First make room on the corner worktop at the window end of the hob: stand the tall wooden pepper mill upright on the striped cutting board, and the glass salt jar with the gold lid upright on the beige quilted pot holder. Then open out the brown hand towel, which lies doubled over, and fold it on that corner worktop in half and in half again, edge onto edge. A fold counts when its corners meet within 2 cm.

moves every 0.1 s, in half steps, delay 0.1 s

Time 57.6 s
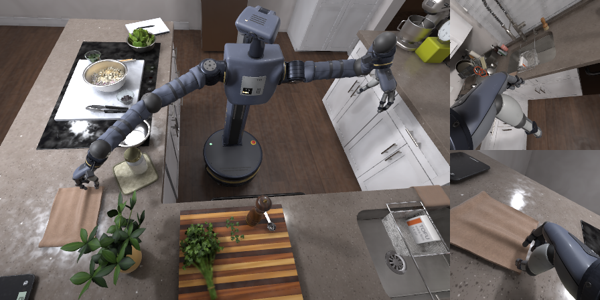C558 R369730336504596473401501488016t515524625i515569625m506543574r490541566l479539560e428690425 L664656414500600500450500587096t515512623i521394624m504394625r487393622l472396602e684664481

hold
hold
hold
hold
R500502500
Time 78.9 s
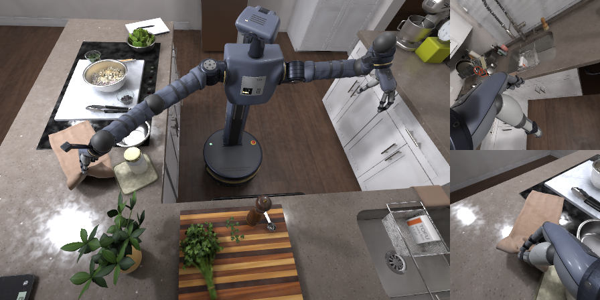C558 R372707345471581450436522573000t515540626i516554626m507545563r490543556l478542551e431688421 L664655414500600500450500587096t515512623i521394624m504394625r487393622l472396602e684664481

R543562448497498499500
R544560450495498499500
R542560451
R538552458497500499500
R530540465i508463479
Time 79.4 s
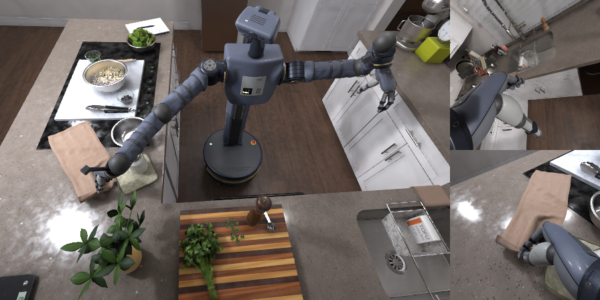C558 R384724331471580447436525572000t515540626i516554626m507545563r490543556l478542551e441693412 L664655414500600500450500587096t515512623i521394624m504394625r487393622l472396602e684664481

R516522481
R506506494498500501500
hold
hold
hold
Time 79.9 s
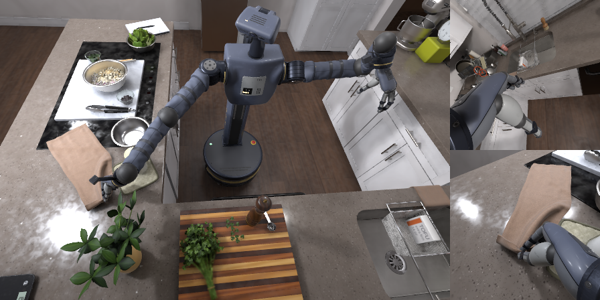C558 R388730326471579446436526572000t515540626i516554626m507545563r490543556l478542551e447693408 L664655414500600500450500587096t515512623i521394624m504394625r487393622l472396602e684664481

hold
R502498499
hold
hold
hold
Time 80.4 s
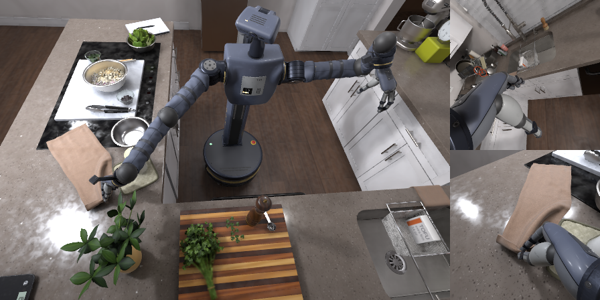C558 R388730326471579446436526572000t515540626i516554626m507545563r490543556l478542551e447693408 L664655414500600500450500587096t515512623i521394624m504394625r487393622l472396602e684664481

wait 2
Rt505538480
Rt503525488i505476488m500499503r500499502l500499501
Rt501501497i501500498m500499506r500498506l501499503
Rt500486499i499517500m500499510l501498507
Rt500483499i499517499l500499505
Rt499484500i498515500m500500505r500500502
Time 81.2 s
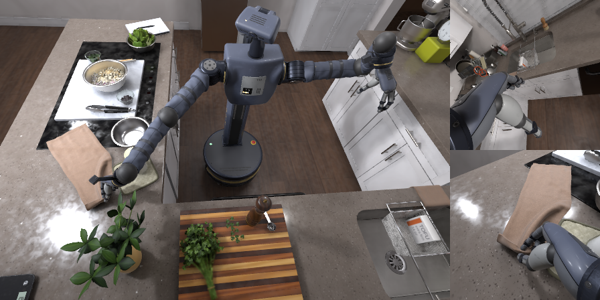C558 R388730326471579446436526572006t516532624i516563626m507544571r490541562l479540556e447693408 L664655414500600500450500587096t515512623i521394624m504394625r487393622l472396602e684664481

Rt499494500i499505500r500500502l500500502
Ri499500500r500500502
R500494500t500502500i500498500r500500502
R503472505l501500501
R507446515502496499500r500499501
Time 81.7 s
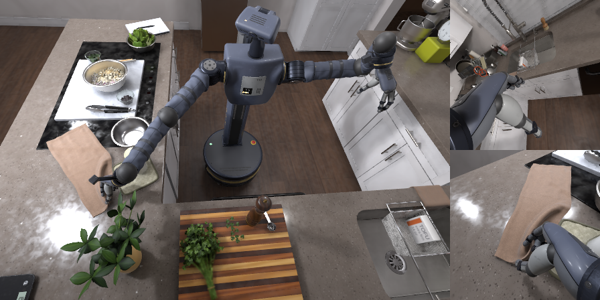C558 R388727326471579446436526572019t515523624i515571625m507544574r490541565l478539559e446692408 L664656414500600500450500587096t515512623i521394624m504394625r487393622l472396602e684664481

R511430533516488500500r500499501e462492530
R515428552531478500500e457488533
R519442561539470499500e456492536
R517460562542468500500
R515476552538472500500
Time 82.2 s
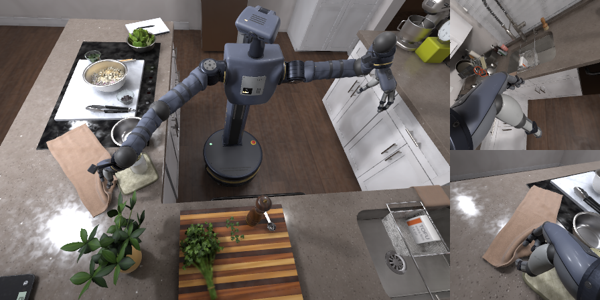C558 R392712340480591463422508562018t515523624i515570625m507544574r490540566l479539559e435691417 L664656414500600500450500587096t515512623i521394624m504394625r487393622l472396602e684664481

R511484538528478499500
R505492520515488498500
R501498506506496499500
R500500500
hold
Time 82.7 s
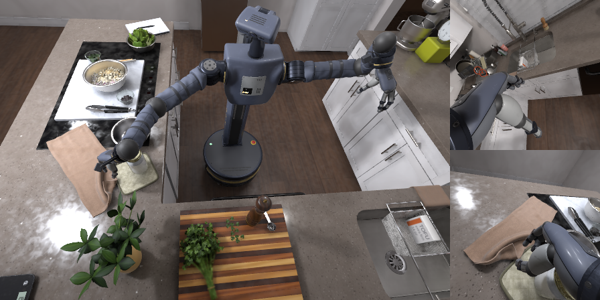C558 R394710345484595474416501554018t515523624i515570625m507544574r490540566l479539559e433691419 L664655414500600500450500587096t515512623i521394624m504394625r487393622l472396602e684664481

R496502500502498499500t500499500i500501500
R483516499506492499500
R470534497511482495500
R456550494518474491500
R451556492520470490500
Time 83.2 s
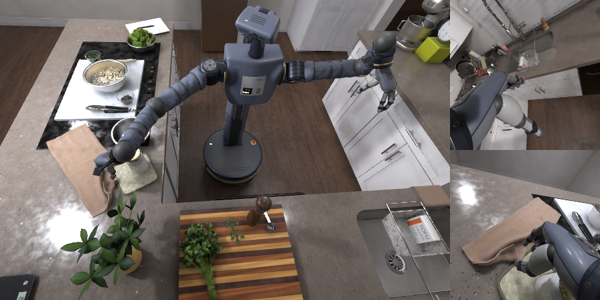C558 R390715345488597479411500546020t515523624i515571625m507544574r490540566l479539559e432691420 L664655414500600500450500587096t515512623i521394624m504394625r487393622l472396602e684664481

R456550494518474491500
R466536495513480494500
R484518496506488499500
hold
hold
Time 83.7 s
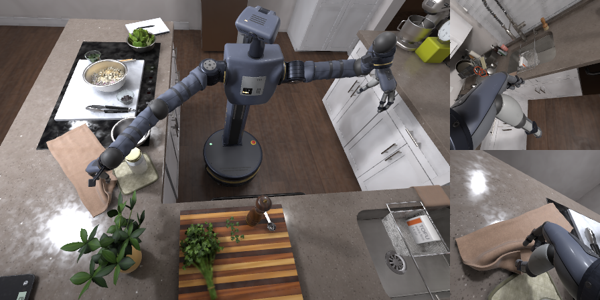C558 R382725344497599490404500529020t515523624i515571625m507544574r490540566l479539559e435690417 L664655414500600500450500587096t515512623i521394624m504394625r487393622l472396602e684664481

hold
hold
R500500500502498499500t500501500i500499500
R499504498503490501500t500503499i500496499
R501510497504480500500t501513497i501487497m500500498r500500499l500500499
R498514497504472500500t501504499i501496499m499500500r500500501l500499500
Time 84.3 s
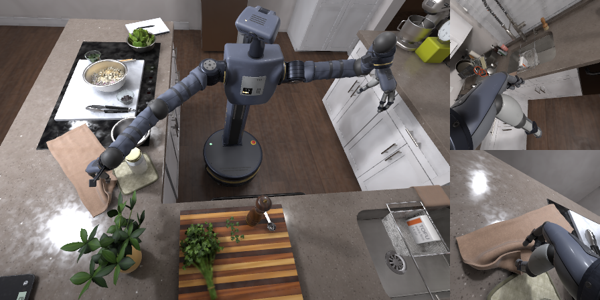C558 R382725344497600491404500526018t515524624i515570625m507544574r490540566l479539559e435690417 L664656414500600500450500587096t515512623i521394624m504394625r487393622l472396602e684664481

R497516495506468499500t501511498i502489498m500500498r500500498l500500498
R498520497506472499500t500497501i500502501m500500501r500500501l500500501
R501524497503478498500t500505499i500494499m500500498r500500498l500500499
R501528497t499492502i498508502m500500502r500500501l500500501
R499526498500496500500r500500501
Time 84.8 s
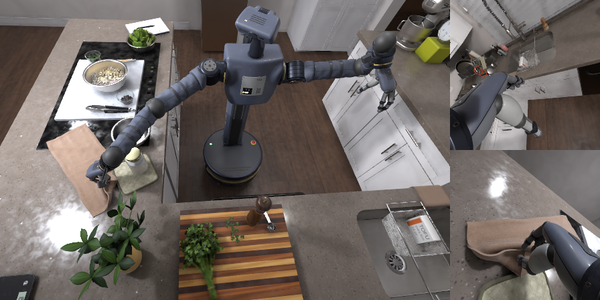C558 R381730343500600495400500502005t516532623i516561624m506544573r490540565l479539559e431694421 L664655414500600500450500587096t515512623i521394624m504394625r487393622l472396602e684664481

R500516500m500500502
Ri500503500
hold
R498500501t500506500i500496500
Rt500506500i500496500
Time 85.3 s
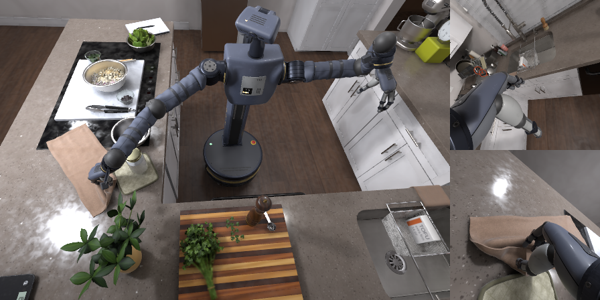C558 R381733343500600495400500500015t515526624i515568625m506544575r490540566l478539559e431695422 L664655414500600500450500587096t515512623i521394624m504394625r487393622l472396602e684664481

R500500500t500505500i500496500
Rt500504500i500495500
Rt500504500
Rt500504500i500495500
Rt500504500i501495500
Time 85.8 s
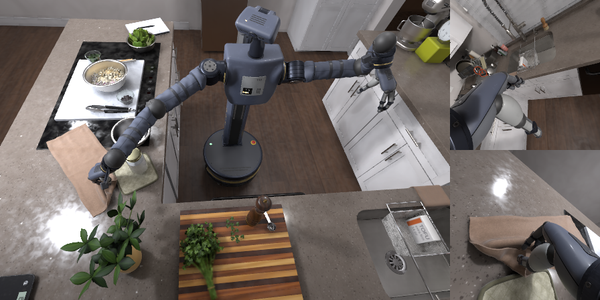C558 R381734343500600495400500500002t515535624i516560625m506544575r490540566l478539559e431695422 L664655414500600500450500587096t515512623i521394624m504394625r487393622l472396602e684664481

Rt500504500i501495500
Rt500504500i501495500
Rt500504500i500495500
Rt500505500i500495500
Rt500505500i501494499
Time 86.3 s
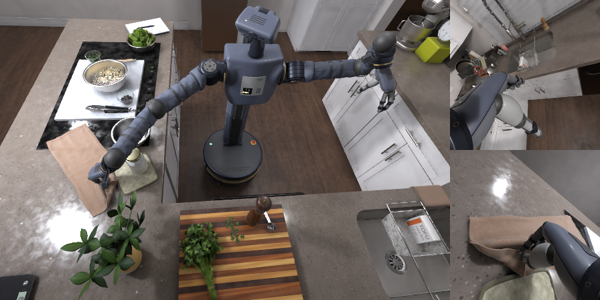C558 R381734343500600495400500500000t515540625i516554626m506544575r490540566l478539559e431695422 L664655414500600500450500587096t515512623i521394624m504394625r487393622l472396602e684664481

Rt500506500i501494498
Rt500507499
Rt501506497i501494498
Rt502517493i503482493m500500498r500500498l501500499
R503498501t503530487i506470485m500500497r500500497l501500497
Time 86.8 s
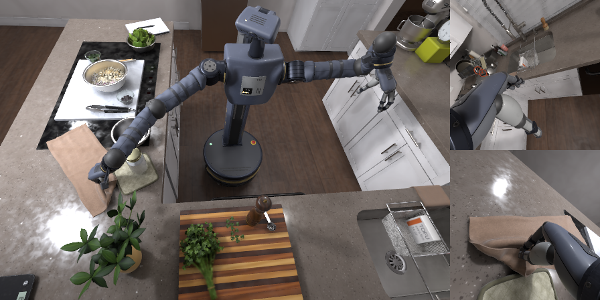C558 R381734343500600495400500500000t515542625i517552626m506544574r490540566l478539559e431695422 L664655414500600500450500587096t515512623i521394624m504394625r487393622l472396602e684664481

R515482498t505537481i507463478m500500497r500500497
R527466495m500500497r500500497l501500497
R534458494m500500497r500500497
R533462496t505499500i500501500m500500497l500501498e497484499
R520476497t504498500i500503501m500500499r500501500l500501500
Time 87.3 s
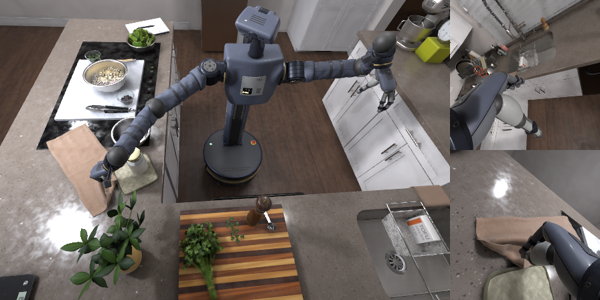C558 R387727342500600495400500500000t510544624i517549625m506544569r490540561l479539555e431694422 L664655414500600500450500587096t515512623i521394624m504394625r487393622l472396602e684664481

Rt505506497i502494498m500500501r500501502l500500502
Rt503507497i502493498m500500497r500501498l500501498
R500502500t502504498i500496498m500500498l500501498
Rt502503499i500497499r500500498l500500499
Rt502498500i500503501m500500502r500500502l500500501
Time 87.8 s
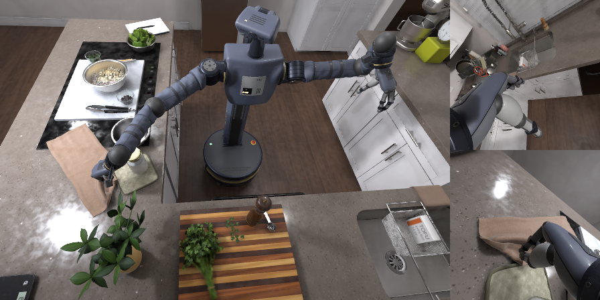C558 R389725342500600495400500500000t512541624i518550625m506544567r490541559l479541554e431693422 L664655414500600500450500587096t515512623i521394624m504394625r487393622l472396602e684664481

Rt502488500i499517502m500500505l501499504
Rt501481500i498523502m500500506r500498504l500500503
Rt500483500i497519500m500500505r500498504l500500503
Rt500491500i498510498l500500502
Rt501497500i499503498r500500502
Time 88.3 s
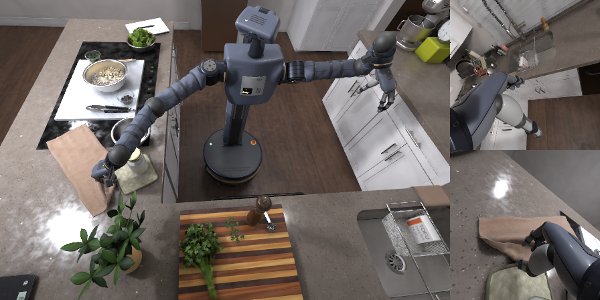C558 R389725342500600495400500500019t514523624i516571627m506543574r491539564l479540558e431693422 L664655414500600500450500587096t515512623i521394624m504394625r487393622l472396602e684664481

Ri500500499r500501501
Ri500499499l500499501
hold
Rt501501500
R491502501500502500500i499499500
R482506504500506500500
R477508505500508500500
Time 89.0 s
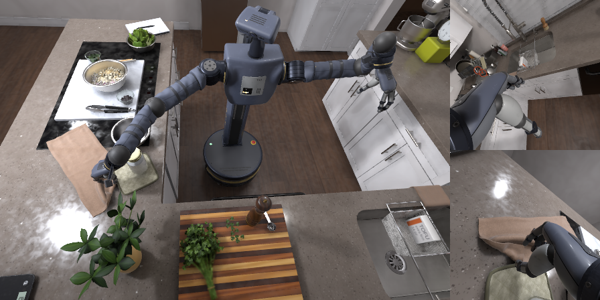C558 R388725342500600495400500501021t515522624i516572625m506544574r491540566l479539559e431693422 L664655414500600500450500587096t515512623i521394624m504394625r487393622l472396602e684664481

R477508505498508501500
R479510504498506501500
R480516505500506500500
R488524503
R495530499500502500500
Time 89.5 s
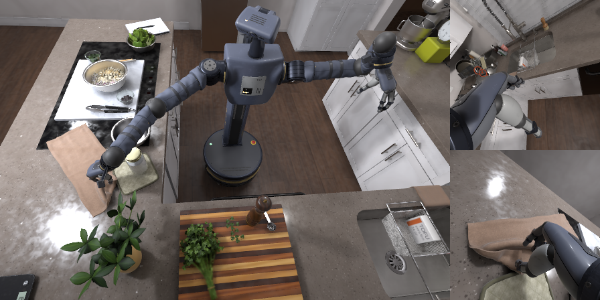C558 R382728343500600495400500507020t515522624i515571625m506544574r491540566l479539559e432692420 L664655414500600500450500587096t515512623i521394624m504394625r487393622l472396602e684664481

R497536499
R498534501
R500520500
hold
R500500500
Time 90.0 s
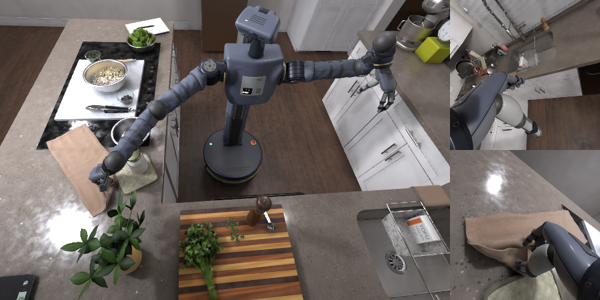C558 R381736343500600495400500508020t515522624i515571625m506544574r491540566l479539559e433695420 L664655414500600500450500587096t515512623i521394624m504394625r487393622l472396602e684664481

hold
Ri500499500
Rt500504500i500495500
hold
Rt500504500i500495500
Rt500504500i500495500
Ri501495500
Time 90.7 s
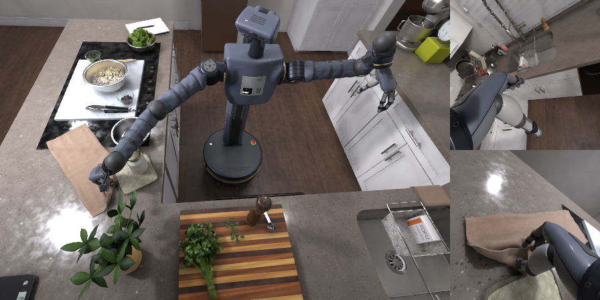C558 R381736343500600495400500508014t515526624i515567626m506544574r491540566l479539559e433695420 L664655414500600500450500587096t515512623i521394624m504394625r487393622l472396602e684664481

Rt500504500i501494500
Rt500504500i501494500
Rt500504500i500494500
Rt499504500i500494500
Rt499504500i500494500
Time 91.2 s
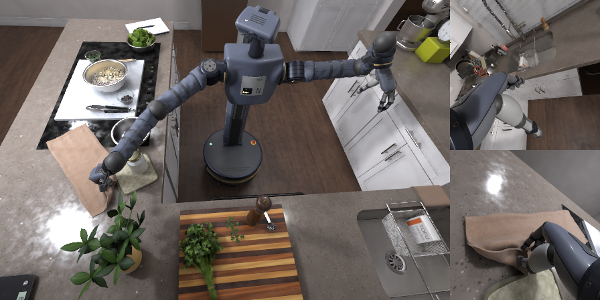C558 R381736343500600495400500508004t515531624i516558626m506544574r491540566l479539559e433695420 L664655414500600500450500587096t515512623i521394624m504394625r487393622l472396602e684664481

Rt500504500i501493499
Rt500504500i501493498
Rt500505500i501494498
Rt500505500
Rt500507500
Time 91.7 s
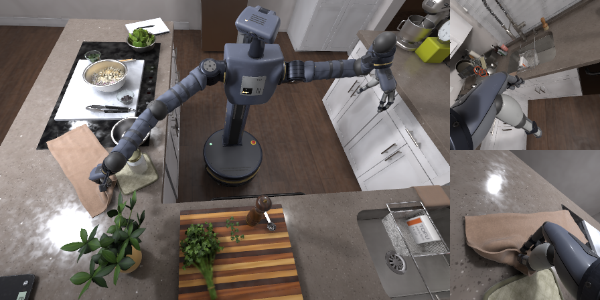C558 R381736343500600495400500508000t515535625i517552626m506544574r491540566l479539559e433695420 L664655414500600500450500587096t515512623i521394624m504394625r487393622l472396602e684664481

Rt501510497i501492497
Rt503524490i504478490m500500497r499501498l500500498
Rt505535482i507466481r500500497l501500497
Rt505537481i508466480m500500497r500500497
Rm500500497r500500497l501501497
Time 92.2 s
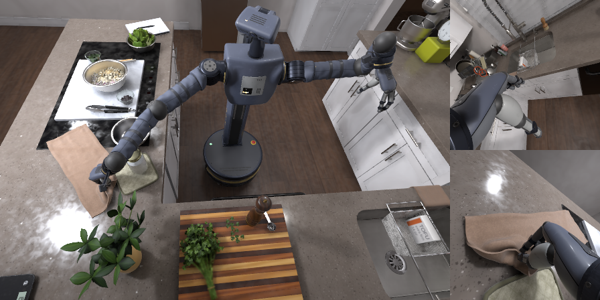C558 R381736343500600495400500508000t515537625i517550625m506544572r490540564l479539558e433695420 L664655414500600500450500587096t515512623i521394624m504394625r487393622l472396602e684664481

Ri507469481m500500497r500500497
Rm500500497r500500497l500500498
Rt507535482m500500497r500500497l500500498
Rm500500497l500500498
Rm500500497r500501498l500501498
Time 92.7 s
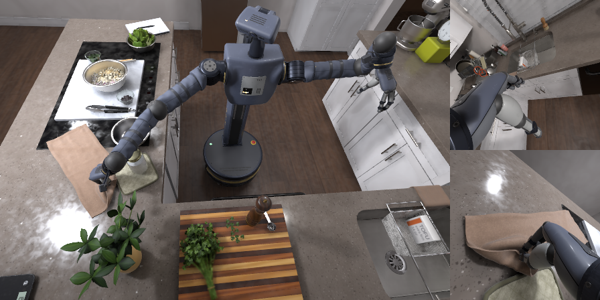C558 R381736343500600495400500508000t512539624i517548624m507544567r490540559l479540554e433695420 L664655414500600500450500587096t515512623i521394624m504394625r487393622l472396602e684664481

R499500503m500500497
Rm500501498r499501499l500501499
Rr499501499l500501499
hold
Rr500501499
R502498499r500501499
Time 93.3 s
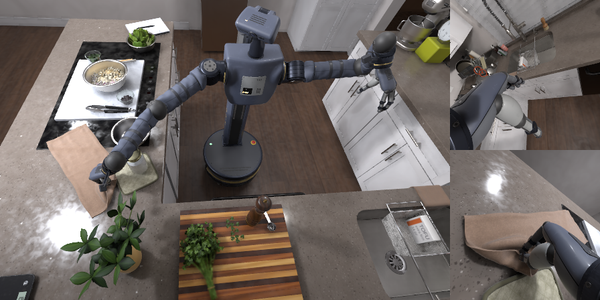C558 R381736343500600495400500508000t512539624i517548624m507545563r490542557l478542551e433695420 L664655414500600500450500587096t515512623i521394624m504394625r487393622l472396602e684664481

R511486498
R521472496r500501499
R527462495
R532460495
R530464496
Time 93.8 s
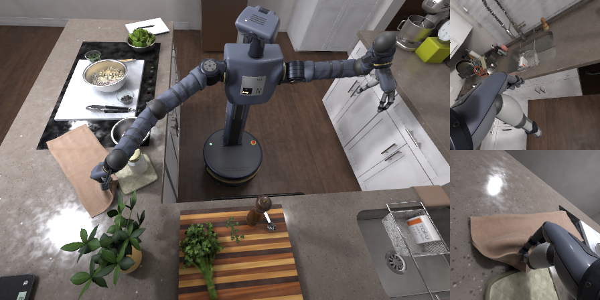C558 R385730342499600495400500508000t512539624i517548624m507545563r490543556l478542551e432694420 L664655414500600500450500587096t515512623i521394624m504394625r487393622l472396602e684664481

R523470495
R512482497
hold
hold
R502500499499500498500
R518498496499504494500
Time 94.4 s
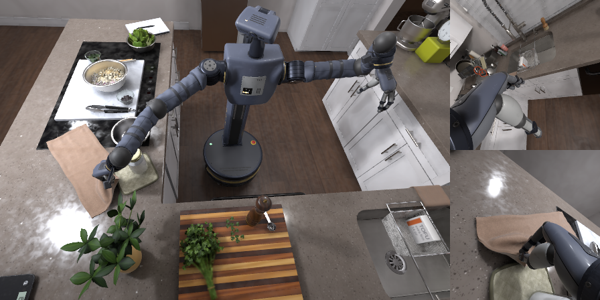C558 R390725342499600495400500508000t512539624i517548624m507545563r490543556l478542551e433693420 L664655414500600500450500587096t515512623i521394624m504394625r487393622l472396602e684664481

R539496490501508490500
R550496486502510487500
R553498484502510487500
R551508488502512487500
R547516488502510487500
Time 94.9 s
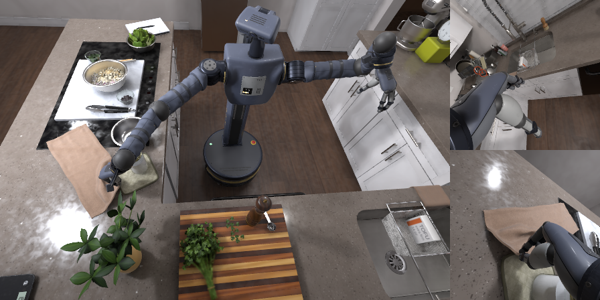C558 R400724339508600495402509515000t512539624i517548624m507545563r490543556l478542551e437692415 L664656414500600500450500587096t515512623i521394624m504394625r487393622l472396602e684664481

R542522488502510487500
R540526489500508488500t508536481i507469480
R537528491501508490500
R531526493499506491500t508536482
R518514496499504494500
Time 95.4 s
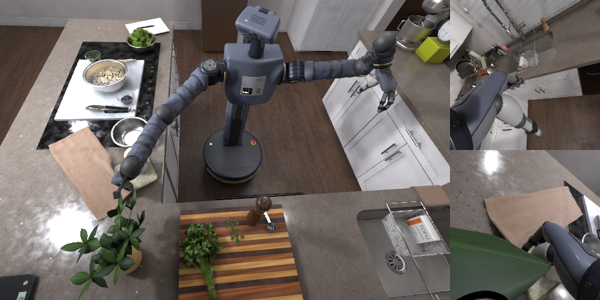C558 R411730336518598495405519524000t512539624i517547624m507545563r490543556l478542551e443693411 L664655414500600500450500587096t515512623i521394624m504394625r487393622l472396602e684664481

R506504499
hold
hold
Ri507468480
hold
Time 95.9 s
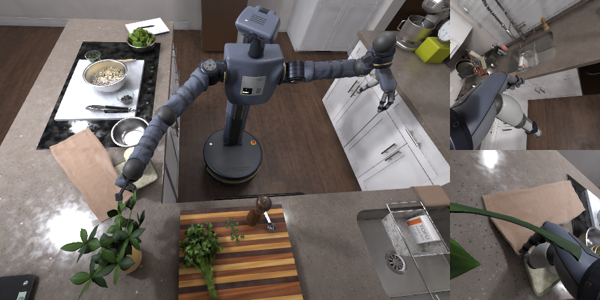C558 R414732335520598494406521526000t511540624i517548624m507545563r490543556l478542551e444694410 L664655414500600500450500587096t515512623i521394624m504394625r487393622l472396602e684664481

R499508503500500500500
Rt508536481i507468479
R498498501
Rt509537481
hold
hold
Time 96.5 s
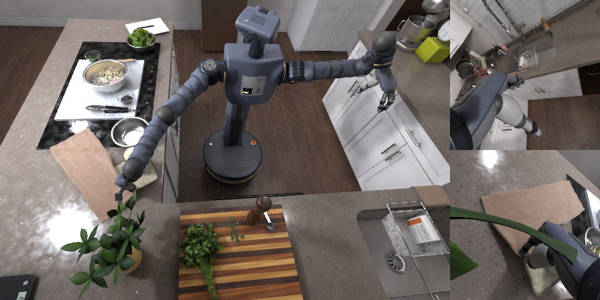C558 R414732335520598494406521526000t510540624i518546624m507545563r490543556l478542551e444694410 L664655414500600500450500587096t515512623i521394624m504394625r487393622l472396602e684664481

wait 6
Rt509532484i506473483r500500501
Rt507513494i502492495m500499505r500499504l501498502
Rt505492499i498516501m500501507r500498508l500499504
Rt505484500i497523501m500499509r500499505l500499505
Rt506482501i495525501m500499507l500499504
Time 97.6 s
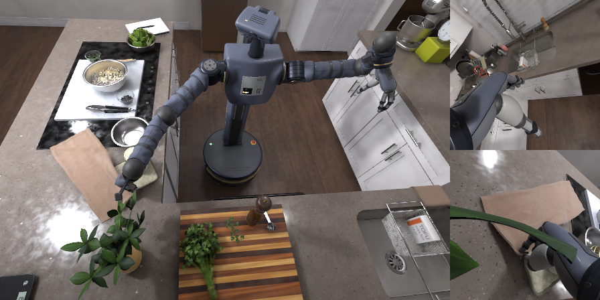C558 R414732335521598494406521526000t512536623i518554624m507545569r490541562l478540554e444694410 L664655414500600500450500587096t515512623i521394624m504394625r487393622l472396602e684664481

Rt502489501i498513500r500500502l500500502
Rt500497500i499503500l500500502
Rr500500502
R492492502r500500502
R479476508l501500501
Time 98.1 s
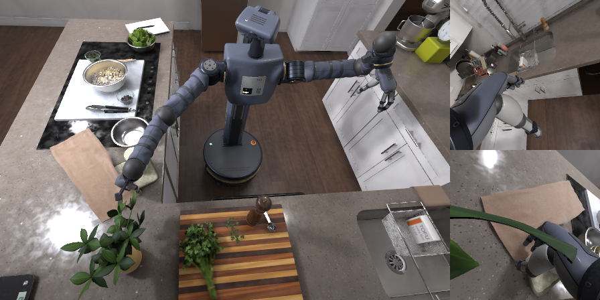C558 R414731335521598494406521526019t515523624i515571625m507543574r490541564l478540558e444694410 L664655414500600500450500587096t515512623i521394624m504394625r487393622l472396602e684664481

R465462512r500499501
R458456516
R448456522498504504500
R437456527495508510500l500499501
R425460534491512515500
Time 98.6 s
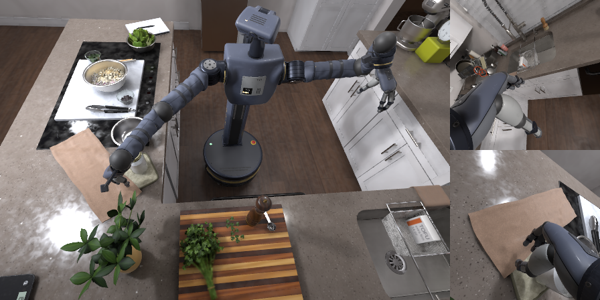C558 R402721340518598492406520527019t515523624i515571625m507543574r490540566l479540559e441688411 L664656414500600500450500587096t515512623i521394624m504394625r487393622l472396602e684664481

R417462541487516517500
R413466546485518521500
R412466544485520521500
R414468543485520521500
R417468541485518521500
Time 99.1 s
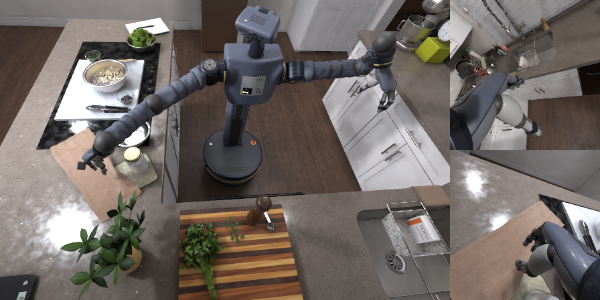C558 R377711351497597477409507542019t515523624i515571625m507543574r490540566l479539560e429688424 L664655414500600500450500587096t515512623i521394624m504394625r487393622l472396602e684664481

R427472538488516519500
R442478531491512515500
R460486520493508511500
R482494509
hold
